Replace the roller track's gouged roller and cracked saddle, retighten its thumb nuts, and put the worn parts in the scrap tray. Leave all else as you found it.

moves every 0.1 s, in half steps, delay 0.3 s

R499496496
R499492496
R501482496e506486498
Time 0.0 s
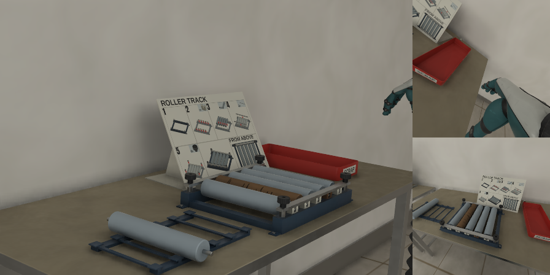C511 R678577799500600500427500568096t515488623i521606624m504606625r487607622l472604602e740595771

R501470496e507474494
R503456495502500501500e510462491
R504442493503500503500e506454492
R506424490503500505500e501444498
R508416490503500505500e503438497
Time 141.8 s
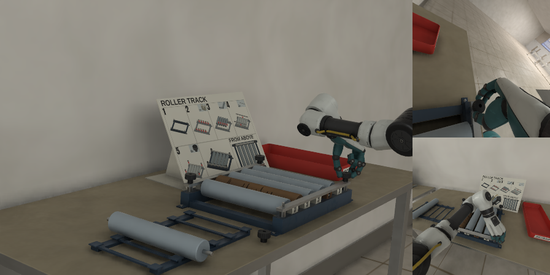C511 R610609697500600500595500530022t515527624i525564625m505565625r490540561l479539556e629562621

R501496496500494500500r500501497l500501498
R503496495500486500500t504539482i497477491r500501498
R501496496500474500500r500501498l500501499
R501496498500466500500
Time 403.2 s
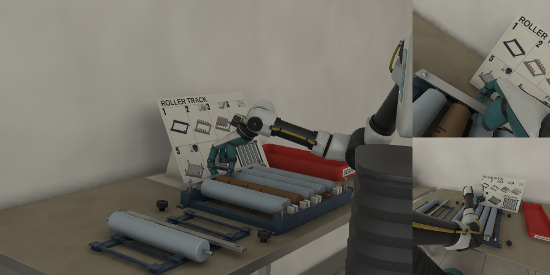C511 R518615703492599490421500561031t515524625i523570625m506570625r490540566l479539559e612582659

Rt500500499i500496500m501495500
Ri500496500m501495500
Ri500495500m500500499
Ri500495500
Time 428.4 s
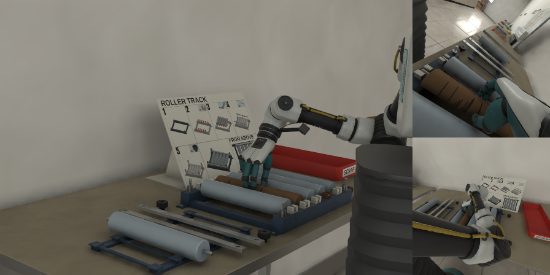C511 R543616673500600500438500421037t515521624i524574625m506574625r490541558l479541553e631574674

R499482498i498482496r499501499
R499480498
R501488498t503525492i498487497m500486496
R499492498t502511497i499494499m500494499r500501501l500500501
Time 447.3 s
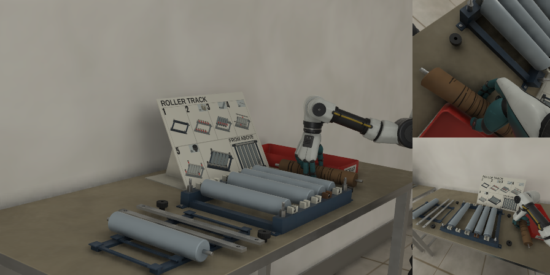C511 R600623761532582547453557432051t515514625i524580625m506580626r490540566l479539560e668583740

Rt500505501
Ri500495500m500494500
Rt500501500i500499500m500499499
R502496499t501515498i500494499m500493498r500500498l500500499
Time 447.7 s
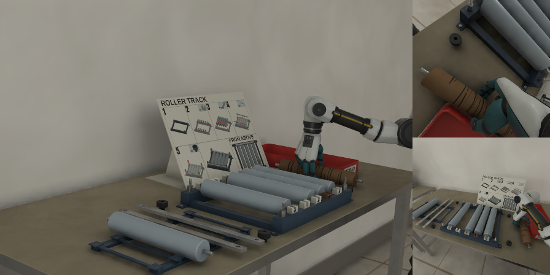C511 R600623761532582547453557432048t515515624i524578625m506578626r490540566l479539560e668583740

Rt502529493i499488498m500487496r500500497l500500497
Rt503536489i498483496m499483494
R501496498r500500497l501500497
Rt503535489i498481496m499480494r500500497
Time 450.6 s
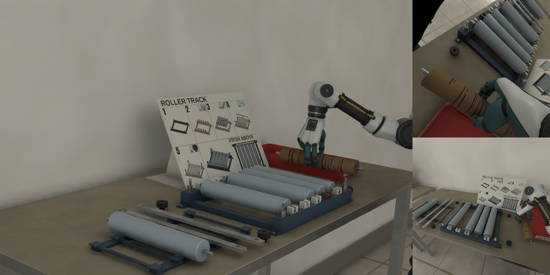C511 R600611760524591534448542425041t515519624i524575626m506575626r490542556l478541551e669585745

R519482540489502507500
R521488546489502507500
R521490548489502507500
R517490549491502506500
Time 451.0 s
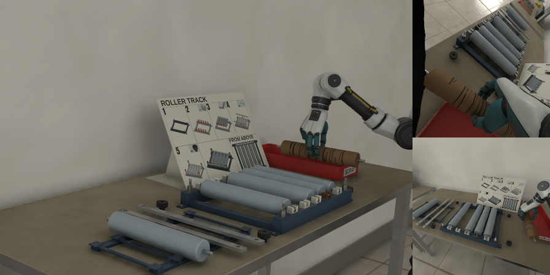C511 R601606764518595525446531422041t515519624i524575626m506575626r490542556l478541551e671586755

R511492549491502506500
R500494548493502506500
R492494548493502504500
R486496547495502503500
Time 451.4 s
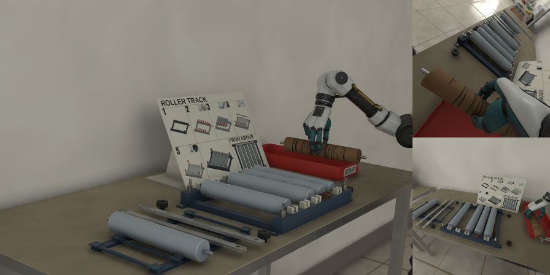C511 R605604773514597519444523421041t515519624i524575626m506575626r490542556l478541551e678586771

R484496550495502505500
R484498550495502505500
R485496552
R484496550497500503500
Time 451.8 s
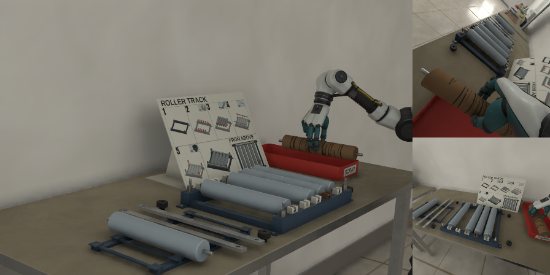C511 R603604782511598514442518421041t515519624i524575625m506575626r490542556l478541551e681583784

R482496550495500505500
R482496548495502505500
R484498548495502503500
R486504541497502503500
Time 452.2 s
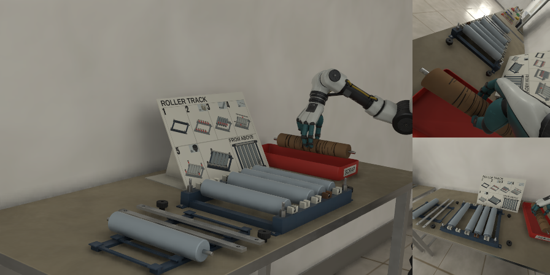C511 R600605792509599511441514421041t515519624i524575625m506575626r490542556l478541551e681578792

R490516532497500503500
R494528518499500502500
R498536507
R502536499
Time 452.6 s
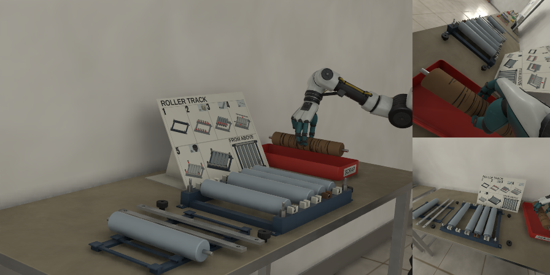C511 R596606802507600508440510421041t515518624i524575625m506575626r490542556l478541551e679573797

R503528497
R502514499
R501502498
hold
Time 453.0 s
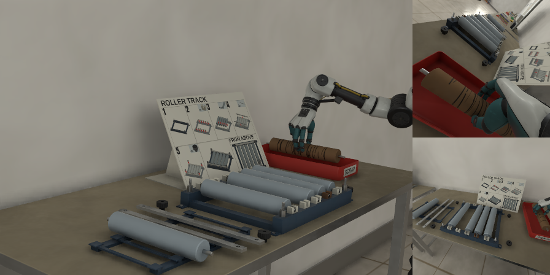C511 R595613804506600507440509421041t515518624i524575625m506575626r490542556l478541551e679574796

hold
hold
R501498498
R501502498
R501508498
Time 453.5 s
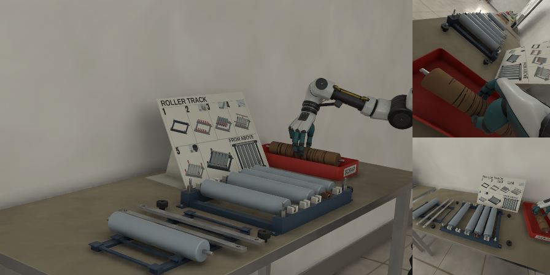C511 R595615804506600507440509421041t515518624i524575625m506575626r490542556l478541551e679574796

R501510498m500482494r499501500
R503514497
R501512498
R501510498
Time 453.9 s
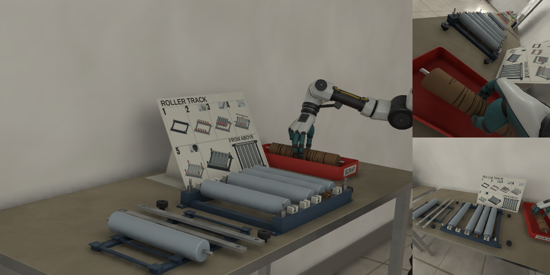C511 R595617804506600507440509421041t515518624i524575625m506575626r490542556l478541551e679575795

R502506499
hold
hold
hold
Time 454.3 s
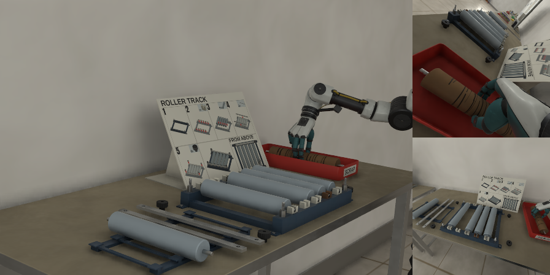C511 R595620804506600507440509421041t515519624i524575625m506575626r489543556l478541551e679575794

R501496498t502527493i499486497m500486496
Rt500509498i500495499m500495499
Rt500499500i500501500m500501500
Rt500497500i500503500m500503500
Rt500496500i500505500m500505500
Rt500492500i500510500m500509500r500498503l500500503
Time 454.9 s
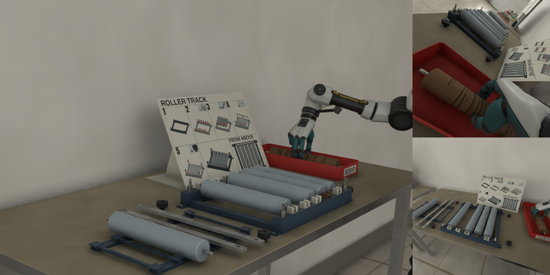C511 R595621804506600507440509421043t515517624i524575625m507575626r489543556l478541551e679575794

Rt500494500i500506500m500505500r500499503l500499503
Rt501497500i500502500m500502499r500498507l501498506
Rt501500500r500500504
Rt500501500r500500504l500500503
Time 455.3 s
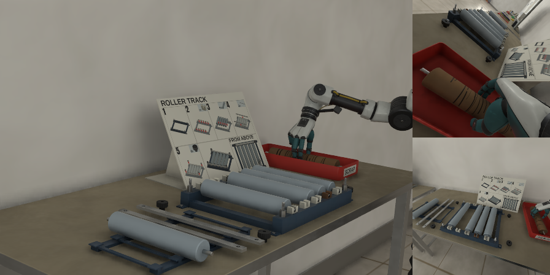C511 R595621804505600507440509421057t514511624i524583626m507583626r490542558l478541552e679575794

R503492497t500501500l500500502
R503474497r500500502
R503454497
R501442498l501500501
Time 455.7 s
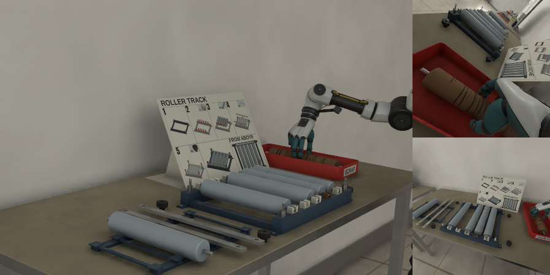C511 R595621804506600507440509421058t515510624i524583626m507583625r490541563l478540557e679575794

R501440498r500499501
R501460498
R501480498
hold
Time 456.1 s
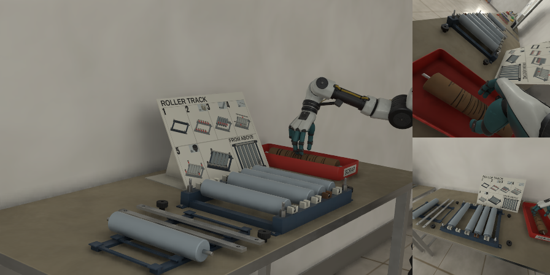C511 R595613804505600507440509421058t515510624i524583626m507583625r490541565l479539559e679574796

hold
hold
Ri499501500m500499500
Rt500495501i498507501m499489497
Rt500487501i495515501m498474482
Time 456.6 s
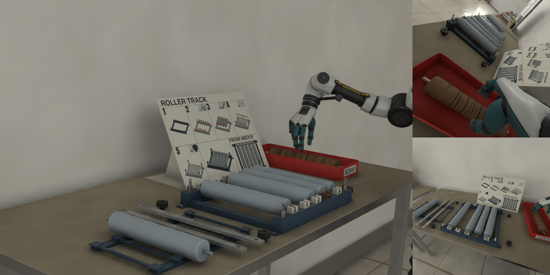C511 R595610804506600507440509421058t515510624i524583626m507583625r490540566l479539559e679573797

Rt500481499i494519498m499463460
Rt500483498i493514497m501474457
Rm501489470
Rm501499489
Rm500500496
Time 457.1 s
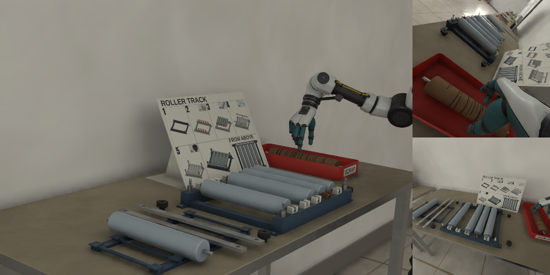C511 R595610804506600507440509421064t515498625i519599626m505555605r490540566l479539559e679573797

hold
hold
R497490503499508502500t500512501i500493501
R491484506497516503500t500517501i500488501
R485476512495526505500t500515501i500488501
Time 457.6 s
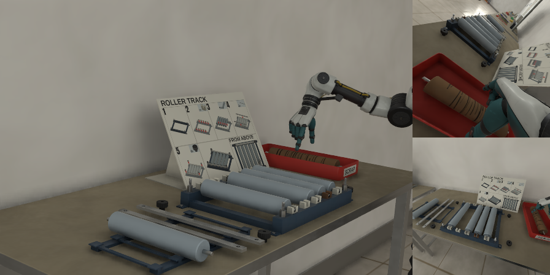C511 R595610804506600507440509421071t515488623i515604624m506544575r490540566l479539559e679573797

R477472514495534505500t500512500i500493499
R474470517496538507500t500507500i500492499
R472470518494540508500t500506500i500490500
R470478518492540508500t500505500i500491500
